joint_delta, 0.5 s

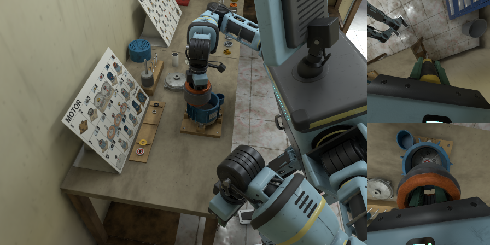R joints 123 50 -85 124 100 -96 70, 401 -199 162, 0 0 -100, -9 100 0, 26. L joints 155 69 -107 117 113 -103 -2, 394 350 257, 0 0 -100, 77 64 0, 29. Torso joints 424. Base. Camera 531 641 927, -6 -67 -74, -100 9 1

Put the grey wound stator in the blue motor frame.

R507508510526523492521512 L501503500504500499501471 B500500500
